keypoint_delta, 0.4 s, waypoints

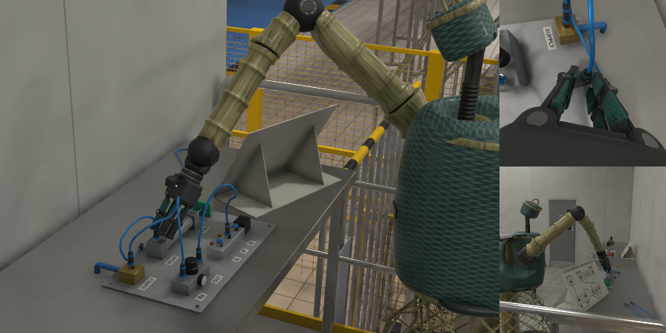R -206 947 1765, -44 83 -35, -60 2 80, 26. Base. Camera 1036, 1 40 92, 100 -3 0

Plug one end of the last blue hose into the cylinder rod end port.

R521446577488518549522518565 B500500500
